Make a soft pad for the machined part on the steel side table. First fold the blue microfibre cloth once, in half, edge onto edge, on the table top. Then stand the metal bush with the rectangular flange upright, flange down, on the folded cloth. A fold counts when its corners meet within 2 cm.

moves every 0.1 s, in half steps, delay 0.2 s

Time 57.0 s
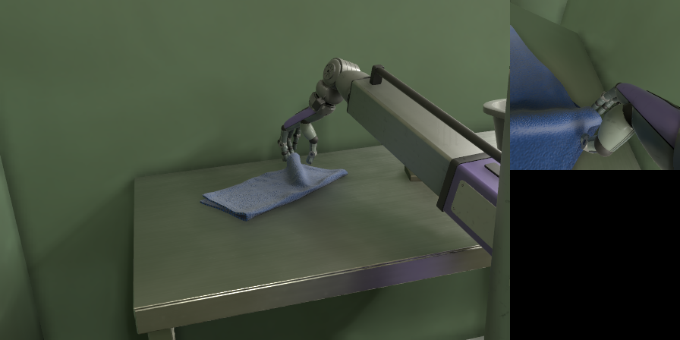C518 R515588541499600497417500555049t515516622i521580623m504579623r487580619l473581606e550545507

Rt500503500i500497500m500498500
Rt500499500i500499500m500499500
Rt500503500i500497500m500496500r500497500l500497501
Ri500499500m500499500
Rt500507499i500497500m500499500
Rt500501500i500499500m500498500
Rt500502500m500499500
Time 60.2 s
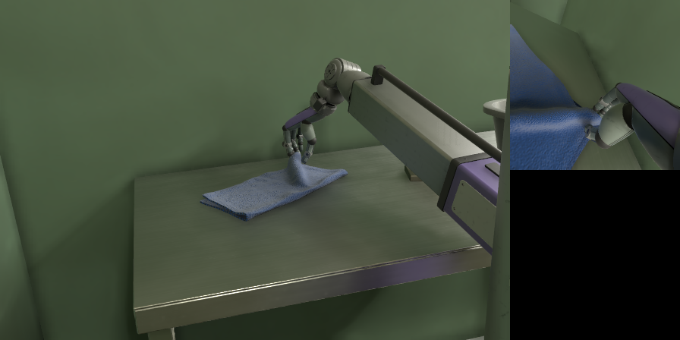C518 R516588540499600497417500555016t515533622i521564623m504563623r488563619l472565608e550545507

Rt501512497i500494499
Rt501509497
Ri500497499m500498499r500498500l500499500
Rt500504499i500496499m500497500r500497500l500497500
Rt500504499
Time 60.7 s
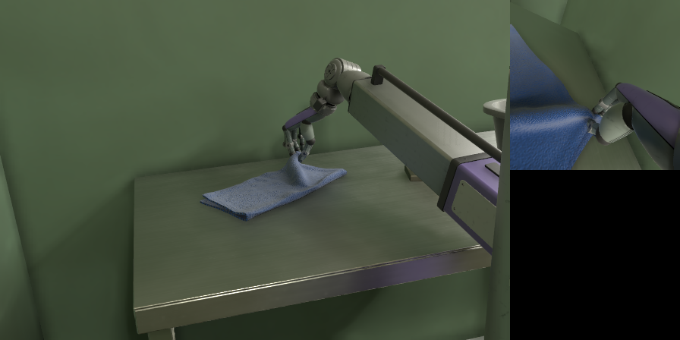C518 R516588540499600497417500555001t516543619i521559622m504558622r488557619l472559608e550545507

hold
hold
Rt500505499i499495499m500498500r500499500l500499500
hold
Rr500499500l500499500
Rt500506498i500494498m500497499r500498500l500498500
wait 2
R501494497503502498500
R502490496508502495500
R503482493513504491500
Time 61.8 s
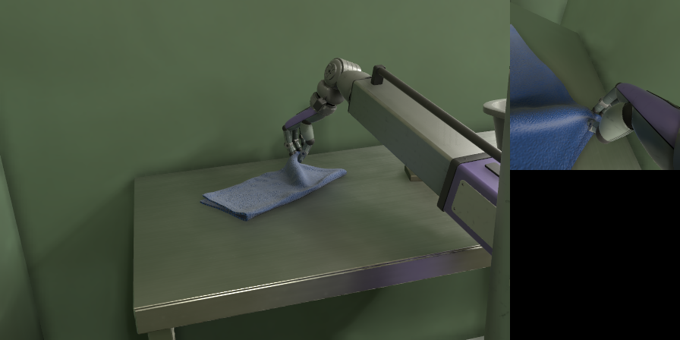C518 R516588540499600498417500555000t516544620i521559622m504556622r488553619l472555607e550545506

R506480491517508486500
R505478490524510482500
R506478491529510479500
R505486492528512477500
R504494495527514475500
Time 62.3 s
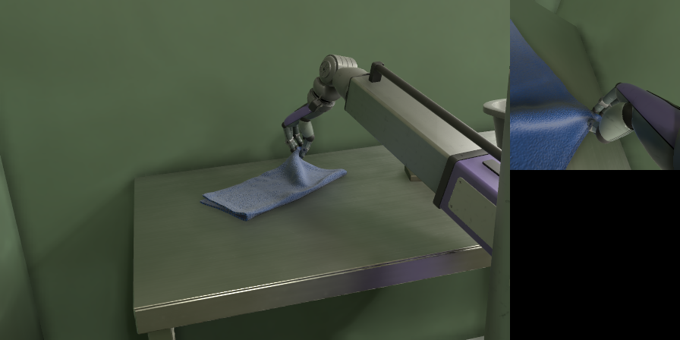C518 R517585540508599510420501560000t516544620i521559622m504556622r488553619l472555607e547542499

R502500496527514475500
R502502496527514475500
R503504498523512480500
R503506498520508483500
R504512500515506486500
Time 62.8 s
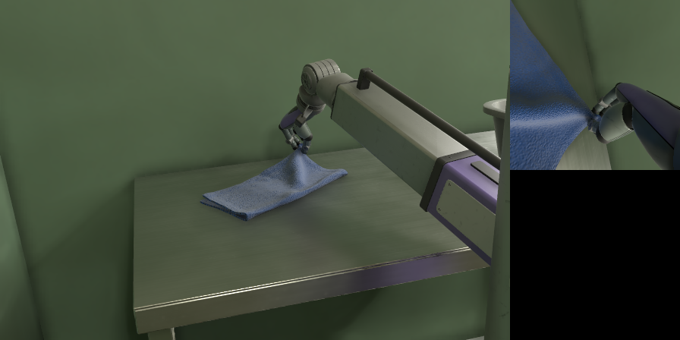C518 R519583539531590531428501569000t516544620i521559622m504556622r488553619l472555607e537544486

R504516500511506488500
R506518501509504492500
R503514501506502494500
R502506499502502496500
R502500499
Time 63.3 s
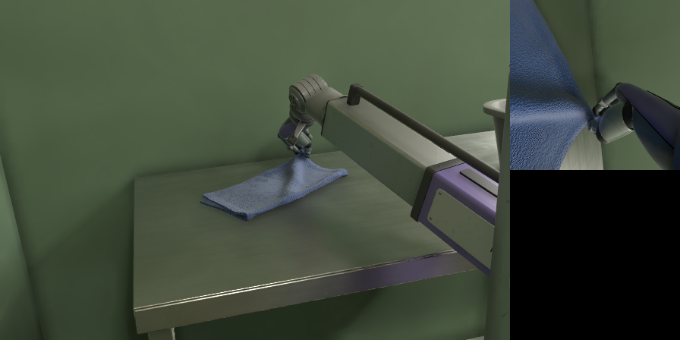C518 R520587540543581540432500573000t515544620i521559622m504556622r488553619l472555607e532552481

hold
hold
R498498501t501504498i500495499m500499499r500501500l500501500
R497498502t500499500i500498500m500501500r500504500l500504500
R496498505t500490502i500504501m500507501r500510500l500509501
R496498505i500502500m500505501r500507500l500507501
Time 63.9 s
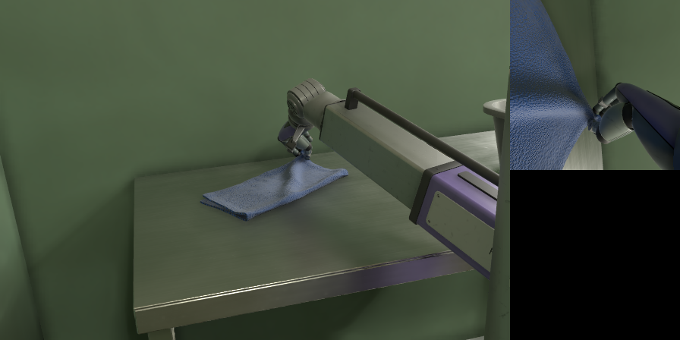C518 R520587540545580540433501574000t515543620i521559622m504556622r488554619l472555607e531552481

R496498505t500489502i500506501m500507501r500508500l500507500
R495498503t500496501i500501500m500501500r500501500l500502500
R495498503t500496501i500504501m500503500r500503500l500504500
R495498503t500499500i500501500m500501500r500501500l500502500
R496498505t500496500i500504500m500504500r500505500l500505500
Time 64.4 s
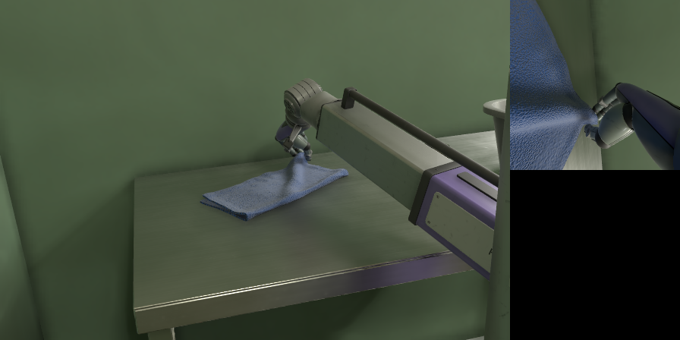C518 R518587542545580540433501574016t515532622i521563623m504563623r488563619l472565608e529552483

R496498505t500493500i500507500m500507500r500507500l500507500
R493496507t500490500i500509500m500509500r500509500l500509499
R488492510r500507500
R488486510499498503500
R491478508494496506500
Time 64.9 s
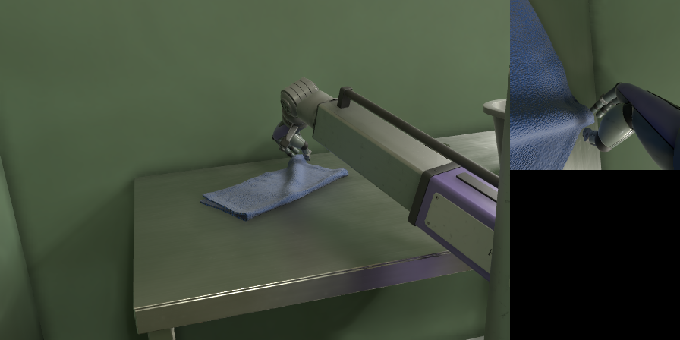C518 R516587544545580540433501574035t515523622i521572623m504573623r488573619l472575608e527551485

R497468502490494511500
R500458500485492514500
R501454497485490517500
R502454496485490517500
R502462496487492513500
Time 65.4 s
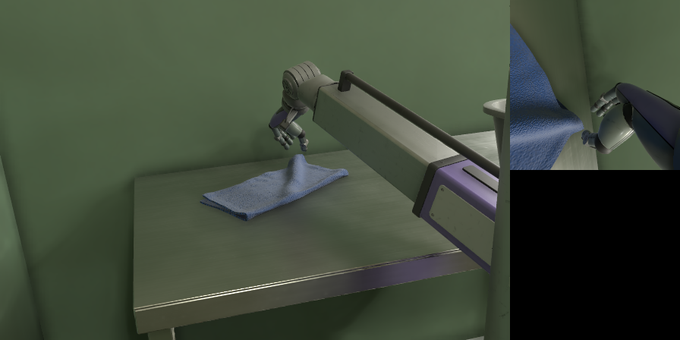C518 R514579545534587535428501570037t515521622i521573623m504574623r488575619l472576608e531541490

R502472499489494509500
R502484499
hold
hold
hold
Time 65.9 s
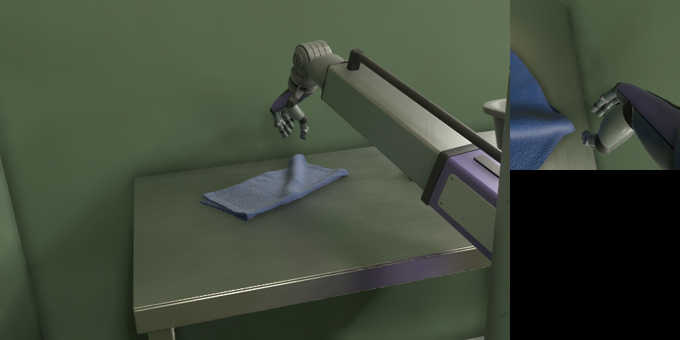C518 R514574544527592529425501566037t515521622i521574623m504574623r488575619l472576608e534535493

hold
R501500497499506503500t500499500i500501500m500501500r500501500l500501500
R501502494499510506500t500496500i500505500m500505500r500504500l500505499
R501504490497516509500t500494500i500506500m500506500r500506500l500506499
R500506486495522510500
R499506484494528513500
R499508484494532513500
